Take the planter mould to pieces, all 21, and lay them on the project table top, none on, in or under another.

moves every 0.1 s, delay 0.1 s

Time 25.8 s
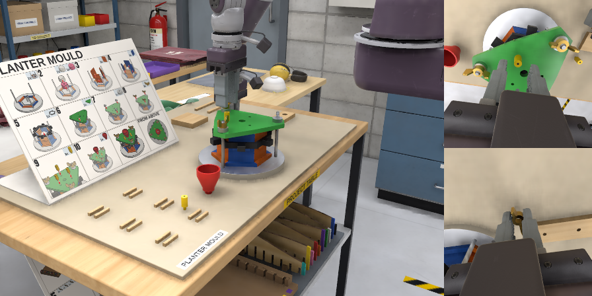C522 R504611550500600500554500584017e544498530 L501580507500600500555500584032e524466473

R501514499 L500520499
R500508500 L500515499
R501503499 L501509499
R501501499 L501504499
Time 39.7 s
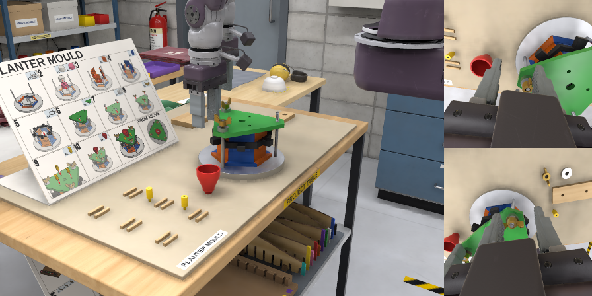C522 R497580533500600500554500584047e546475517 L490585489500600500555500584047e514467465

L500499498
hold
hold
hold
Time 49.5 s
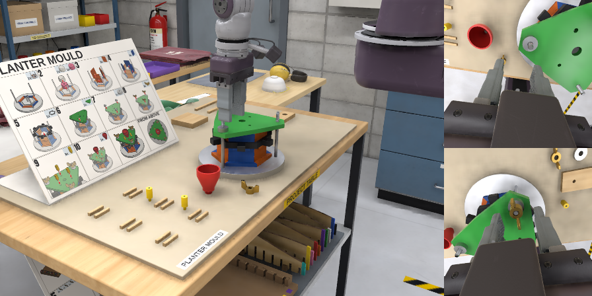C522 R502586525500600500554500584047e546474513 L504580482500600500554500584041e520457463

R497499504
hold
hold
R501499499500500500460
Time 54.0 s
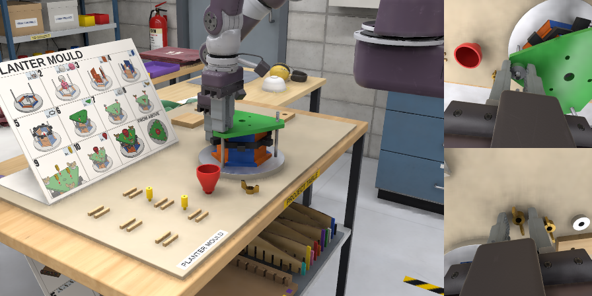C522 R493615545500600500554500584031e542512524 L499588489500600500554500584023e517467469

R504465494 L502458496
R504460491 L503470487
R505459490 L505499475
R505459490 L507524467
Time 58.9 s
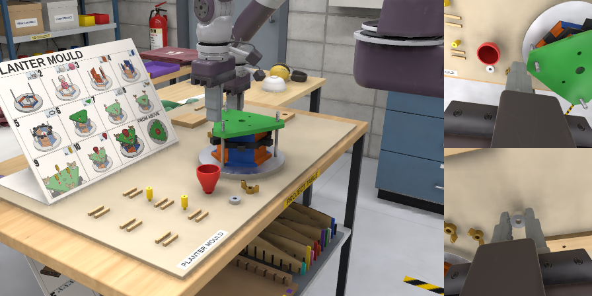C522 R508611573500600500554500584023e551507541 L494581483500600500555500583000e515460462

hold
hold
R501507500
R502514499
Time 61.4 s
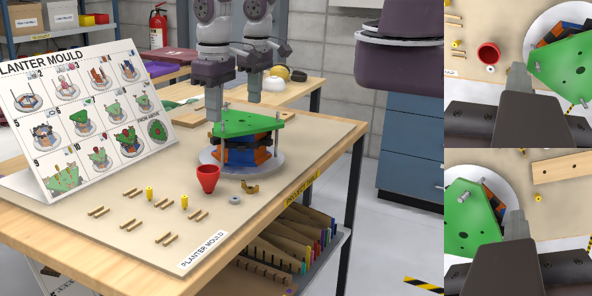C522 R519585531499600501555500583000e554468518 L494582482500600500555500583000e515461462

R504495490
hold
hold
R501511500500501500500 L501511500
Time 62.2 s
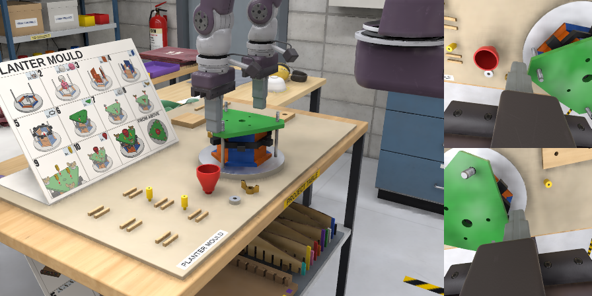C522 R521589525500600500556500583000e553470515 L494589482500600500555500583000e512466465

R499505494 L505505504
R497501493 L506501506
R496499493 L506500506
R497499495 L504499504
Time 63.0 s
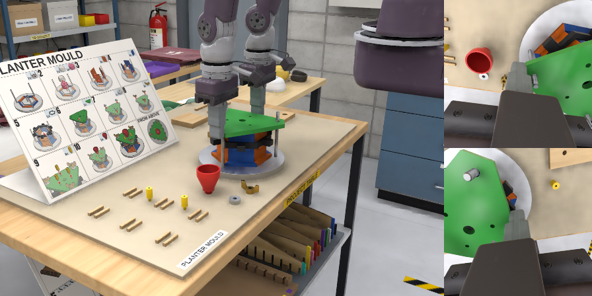C522 R520591523501600501556498583000e551472513 L496591484499600499555501583000e513468467

R501452499498499501500 L507452505
R510465509498495501500 L520465512502495499500
R518483520499491501500 L535483520502491499500
R524498526499489501500 L544498526501489499500
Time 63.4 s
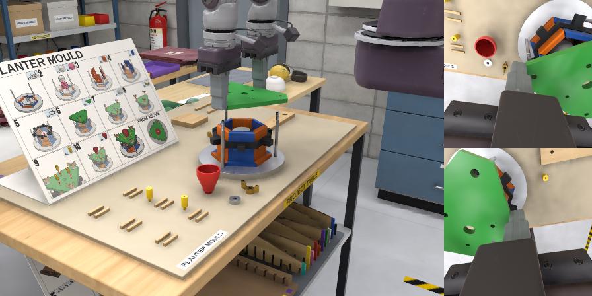C522 R522575525501600501553499584000e558459513 L499575485499600499553501585000e520455463

R525503528499488501500 L546503528501488499500
R527505527499488500500 L547504528502488499500
R526505526499488500500 L547504528503488499500
R527505524499488500500 L548504528503488499500
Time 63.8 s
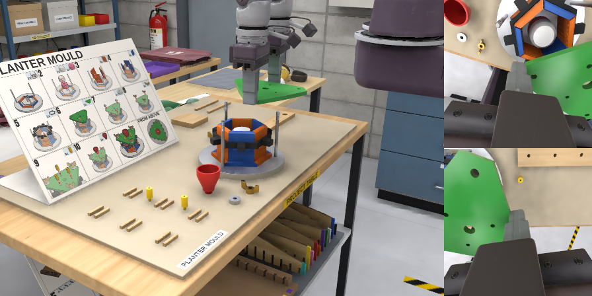C522 R531576536500600501540499591000e564458521 L514575493499600498540502592000e531455470

R527507523499488500500 L547506528503489499500
R526514522499489500500 L543513528503490499500
R524523519499491499500 L539522526503490499500
R519534515499492499500 L532532523503492500500
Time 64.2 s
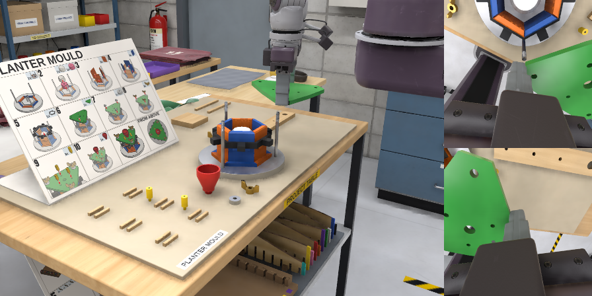C522 R543580549499600501522499598000e568459530 L535580503499600497522503597000e543459479

R516542511499493499500 L526539520503494500500
R514545508499494499500 L523543518504495499500
R514544507499495500500 L522543517504495499500
R514542506499495500500 L521541516504495500500
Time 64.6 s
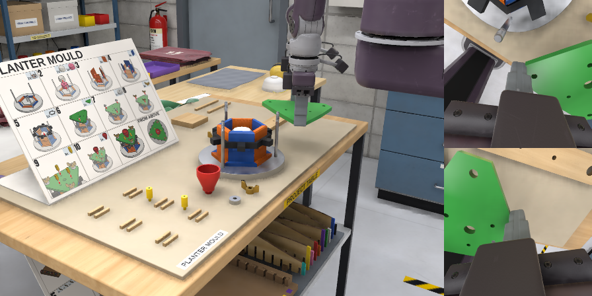C522 R550596557500600501511499599000e567473539 L546596510500600497512503599000e550473488

R514538505499495500500 L519536515503495500500
R509523501 L512521511
hold
R502499495500500499500
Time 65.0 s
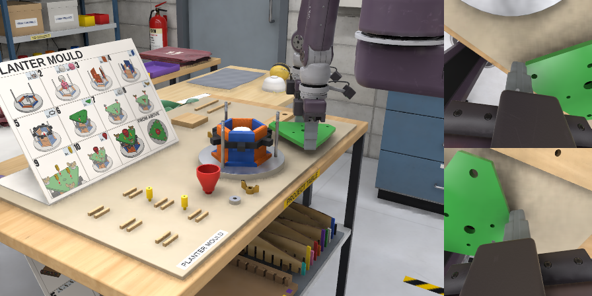C522 R554612561499600500505500600000e567486545 L554611514500600497505503600000e555488493

R502499494
hold
hold
R502507496 L500505506
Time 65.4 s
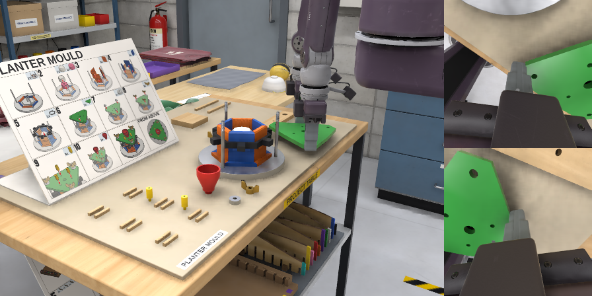C522 R554612560500600501505499600000e567486545 L554612514500600498505502600000e555488493

R501513495 L500511505
R501512494 L500511504
R501507495 L500506505
R502504495 L500501505
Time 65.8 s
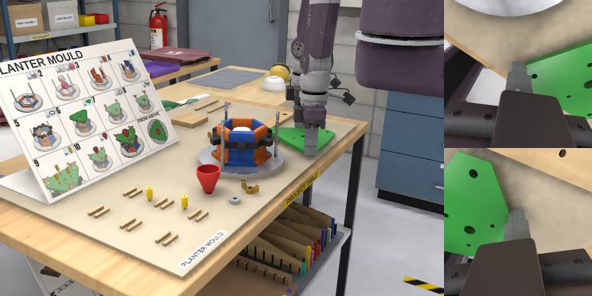C522 R554616561500600501505499600000e566490546 L554616514500600497505502600000e555492493

R502502496 L500501504
R502500502 L500500498
R503497507 L500497492
R501486507 L499487491
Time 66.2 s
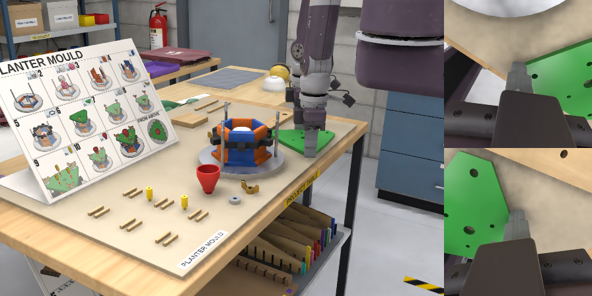C522 R555617561500600501505499600000e567491546 L554616514500600499505501600000e555493493

R500474501500499500500 L498475495501501500500
R497469492500493500500 L494467494501504500500
R494471485500488500500 L488463490500507500500
R491476481500485500500 L483463488499509500500
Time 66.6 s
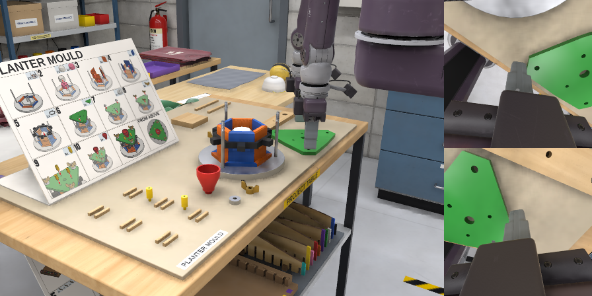C522 R554608562500600500501500600000e568484546 L552608511500600501507499600000e554483491

R490480480500483500500 L481464488499511501500
R490482481499482500500 L481465488500512501500
R491482481499482500530 L481465487500512500536
R491481481500483500500 L480467486499511500500
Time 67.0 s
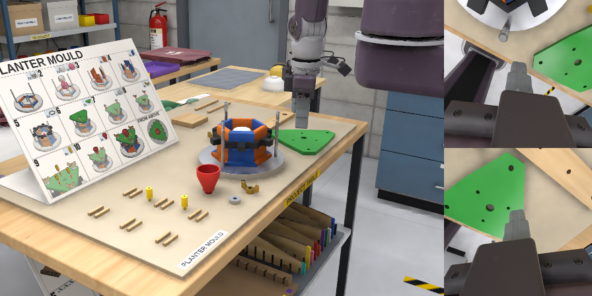C522 R550599555500600500478500597000e566475539 L545593507500600501522499597000e549469485

R490481480500483500500 L479470486499512500500
R490482480500483500500 L476480484499514501500
R490482481500483500500 L474492482499515501500
R490481481499483500500 L474500482499515500500
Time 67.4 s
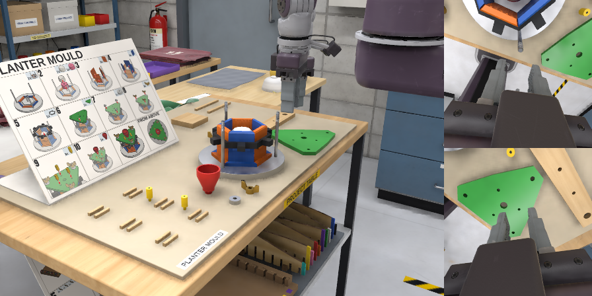C522 R546592547500600500454499589030e565468532 L536581502500600501539499592036e543458478

R490481481499483500500 L477502485499514500500
R491483482500484500500 L486502490500509501500
R493485484500486499500 L495500496500503501500
R496490490500491500500
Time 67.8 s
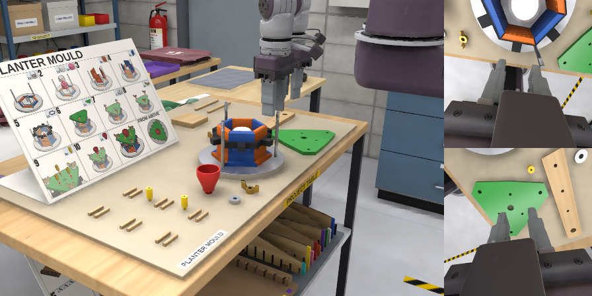C522 R541584540500600500434500575030e564462525 L527582496500600500556500583036e536459475

hold
hold
hold
L500513498
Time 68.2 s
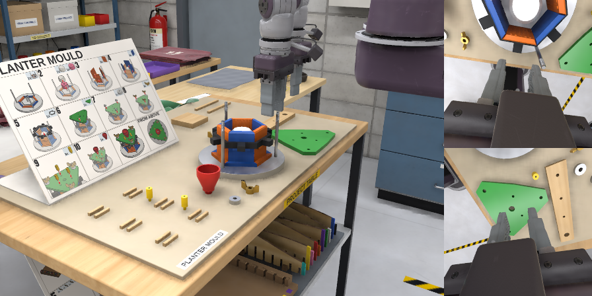C522 R540582537500600500428500569030e564460523 L527582496500600500556500583036e536459475

L500526497500499500500
L501534497
L501534498
L501528499
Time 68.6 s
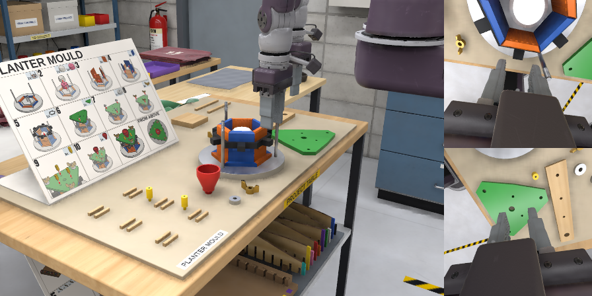C522 R540582538500600500428500569030e564460523 L527591495500600500555500584036e534466478

L501520499
L501512498
L500506499
L500502499
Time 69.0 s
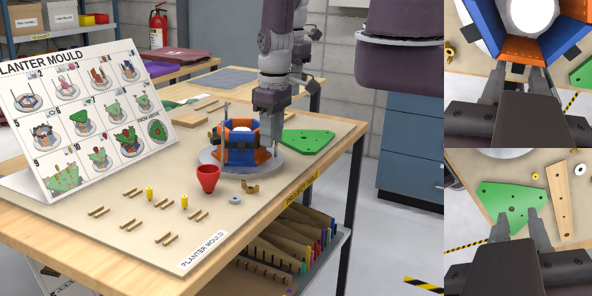C522 R540582538500600500428500569030e564460523 L527600495500600500555500584036e533475481

hold
hold
L501499499500500500464
hold
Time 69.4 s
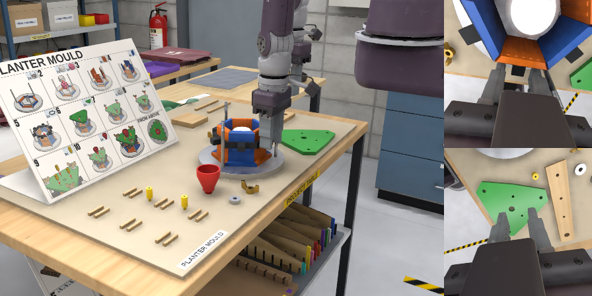C522 R540582538500600500428500569030e564460523 L527601495500600500555500584036e532476482

hold
hold
L500492499
L500478499
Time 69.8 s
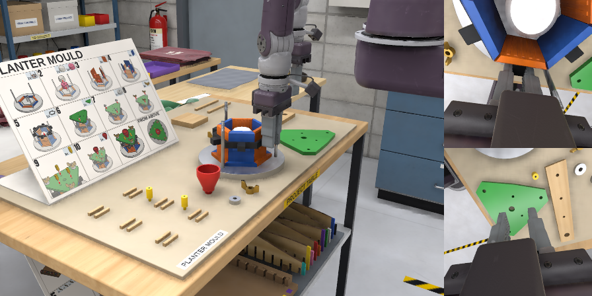C522 R540582538500600500428500569030e564460523 L527601495500600500555500584017e533476482

L501463499
L501450499
R499499495 L500443499
R495499489500499500500 L497442498
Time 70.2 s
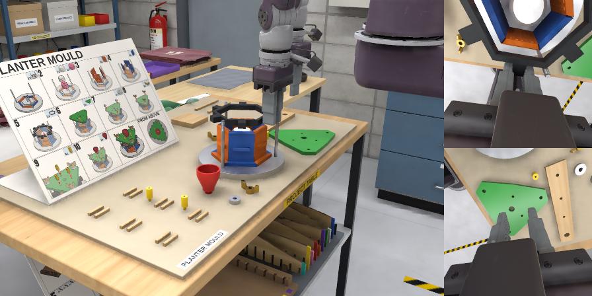C522 R540582538500600500428500569030e564460523 L527584495500600500555500584017e535463477

R491499482500497500500 L485458493
R487499476500496500500 L466483485
R485499473500496500500 L452504480
R484499472499496500500 L447512478
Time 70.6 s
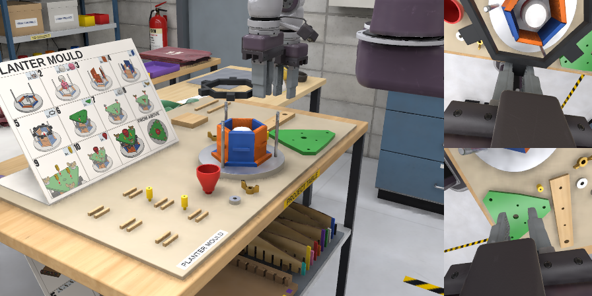C522 R536582530500600500425500567030e562460519 L518571492501600500555500583017e534450467

R485499472499496500500 L448515478
R486499472500497500500 L450517477500499502500
R487499472500497501500 L456526480
R487499472499496501500 L466538485
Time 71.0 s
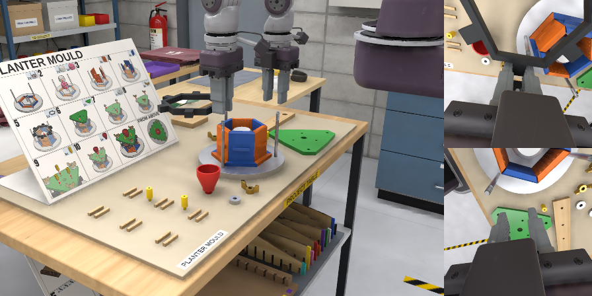C522 R529582518501600500422500563030e558461511 L496578483501600500554499584017e519457462

R486499472499496500500 L473548488
R485500473499496500500 L477552490
R486500474500496500500 L480551491
R487499475500496501500 L482547492
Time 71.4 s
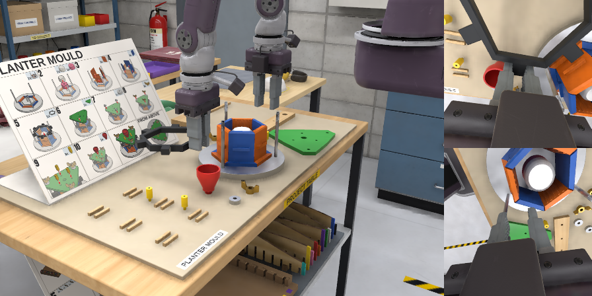C522 R523582507500600500419500558030e555462504 L485598479501600499554500584017e507474462

R491498481 L487535493
R497499491499499500500 L494517496
hold
L501499501
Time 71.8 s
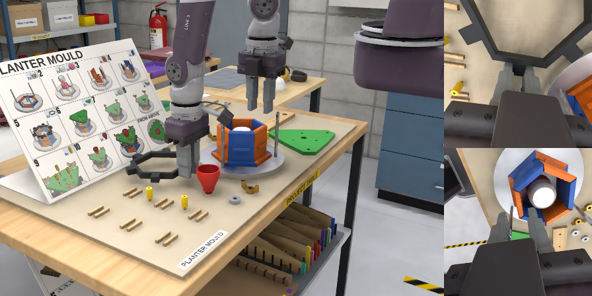C522 R519582501500600500417500556030e554463498 L480610477501600500554500584017e501488461

hold
R501499500
R501501500 L501500500
R502514499 L501507500
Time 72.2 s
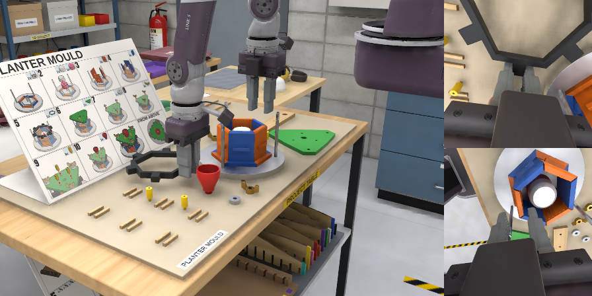C522 R519582501500600500417501556030e554463499 L480610477500600500554500584017e501488461

R504528499 L501513500
R503530500500501501500 L501513500
R501523500 L501508500
R501514500 L501503500
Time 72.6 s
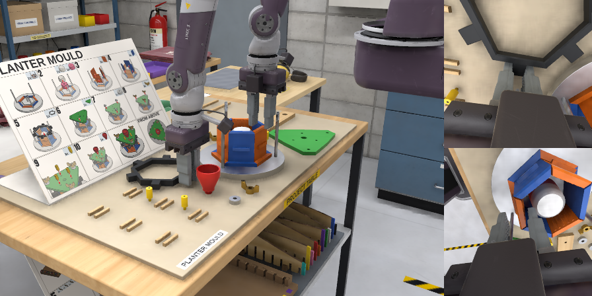C522 R520593501500600500417500556030e550470499 L480615477500600500554500584017e501493462

R500507500 L502501500
R500502501
hold
hold
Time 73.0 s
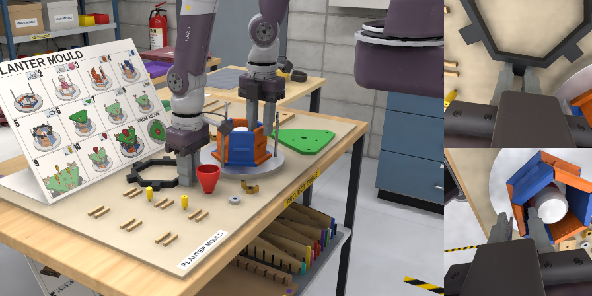C522 R519596501500600500417500556030e549474499 L480616477500600500554500584017e501494462

R501499500500500500470 L501501500500500500514
hold
hold
L501499500
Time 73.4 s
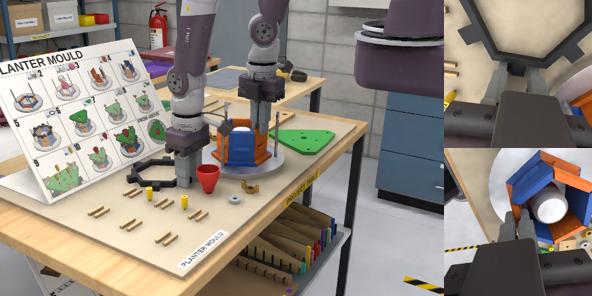C522 R519595501500600500417500556009e549474499 L480616477500600500554500584031e501494462

R501497500 L501498500
R501486500 L501490500
R502471500 L502480500
R502456500 L505470501500498500500
R502446500 L508465503500497500500
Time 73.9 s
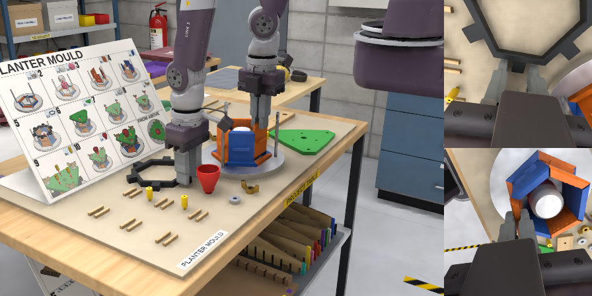C522 R519590501500600500417500556009e551469499 L480612477500600500554500584031e501490461

R503442501 L510463506500496500500
R504446505 L511463507500495500500
R509469522 L512464507500494500500
R515496539500499499500 L512465507500494499500
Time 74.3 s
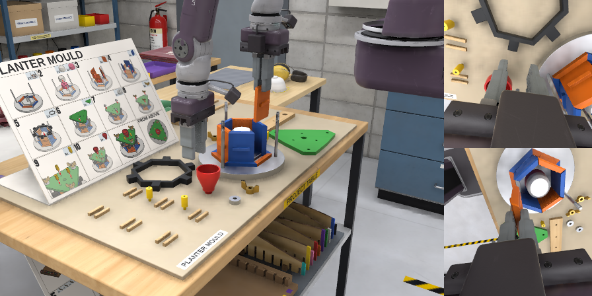C522 R520567502499600500417499556009e561452499 L484598479499600500550500587031e505476461

R519514549 L512465508500494499500
R520520551e501506517 L513466508499494499500e513471501
R521522550e502516531 L517474510499492499500
R520522550e501517533 L522483512500490500500
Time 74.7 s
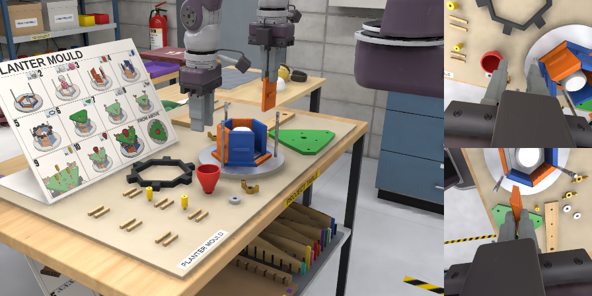C522 R527570520500600499417501556009e563453510 L489583482500600500542500591031e512463461

R521523550 L526493514500488500500
R520522550 L527499516500487500500
R520522550 L527503516500487499500
R519522550 L526503515501487499500
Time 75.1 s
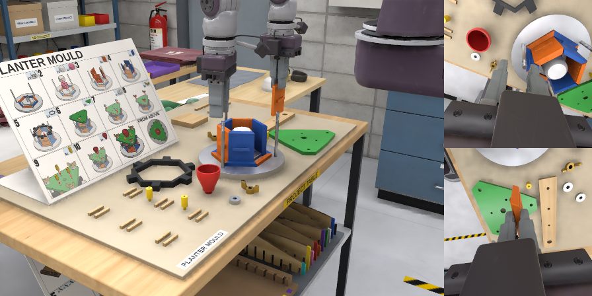C522 R535580540500600499417501555009e564460524 L498580487499600500526501597031e519459465

R520522550501499500500 L525503514501488499500
R520522549 L523503512501489500500
R519520547 L515502507500493500500
R517518541502500500500
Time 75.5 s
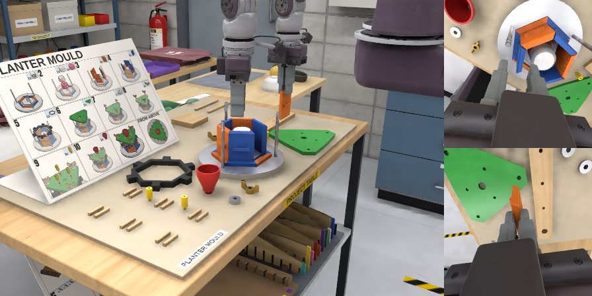C522 R543589561500600498416501555009e567469539 L508581494499600500508500600031e525460470

R510511525
hold
hold
hold
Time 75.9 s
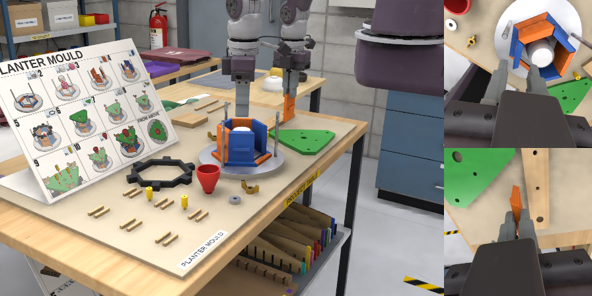C522 R548594573500600500416500555009e570475546 L510582495500600500506500600031e525460471

hold
R501499500
R500503500 L500507499
R500511500 L500522498
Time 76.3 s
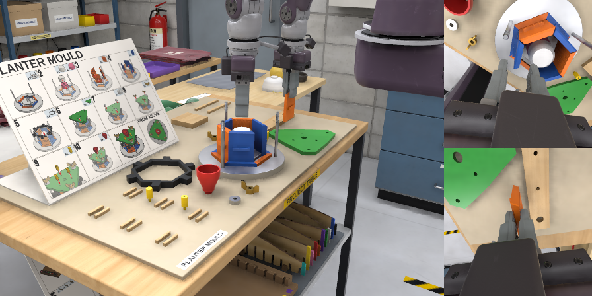C522 R548594573500600500416500555009e570475546 L510581494500600500506500600031e525460471

R500514499 L500530498
R500510499 L500527499
R500505499 L501518499501500500500
R502502498 L501510500
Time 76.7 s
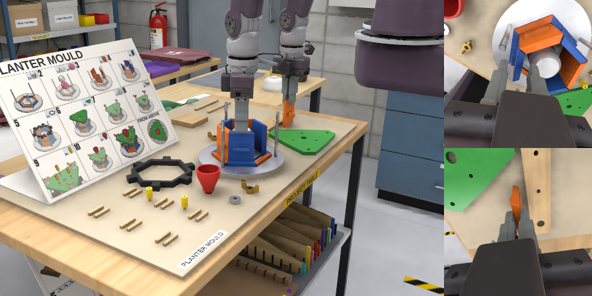C522 R547599573500600500416500555009e569479547 L510592494500600499506501600031e523469474

R502501498 L501504500
hold
R501501498
hold
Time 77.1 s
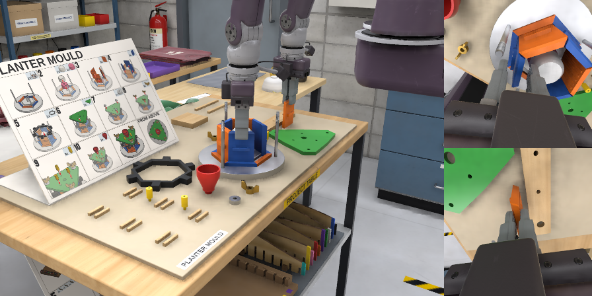C522 R547600573499600500416499555009e569480548 L510595494500600500506500600031e522472475

R501501498500500500515 L500499499500500500469
R501501498500500500514
hold
hold
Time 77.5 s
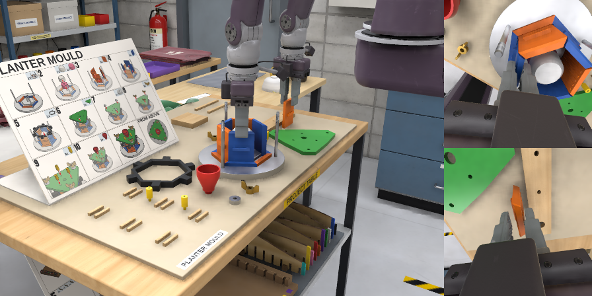C522 R548600573500600500416500555024e569480548 L510595495500600500506500600009e522472475

R501491499 L501492499
R501479498 L501479499
R496472492500504500500 L501464499
R489475481500510500500 L501452498
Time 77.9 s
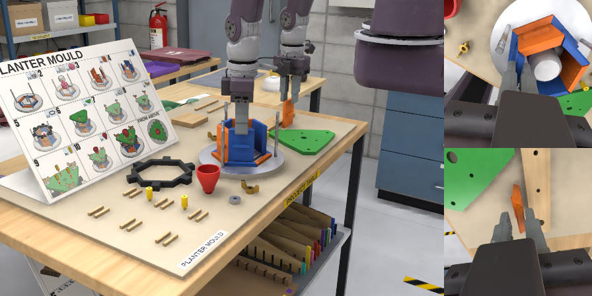C522 R548597573500600500416500555023e569477547 L510591495500600500506500600009e523468474

R482482472500515500500 L500445498
R478489467500518500500 L499443497
R477493466499519500500 L497449491499502499500
R477494466499519500500 L494458481499506500500
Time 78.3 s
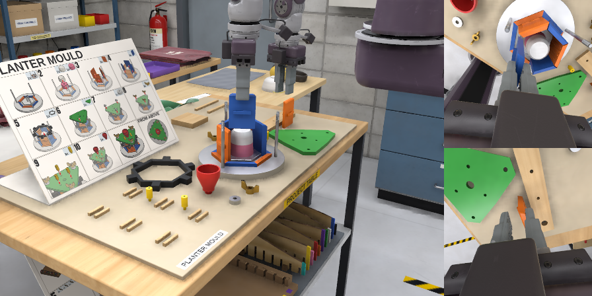C522 R541589563500600501428499570023e566470539 L510570494500600501506499600009e529452466

R478494466499518500507 L492478469499510500500
R478494466500518500500 L489504459500513500500
R477494466500519500500 L487522453500514500500
R477494467499519500500 L486527452499515500500
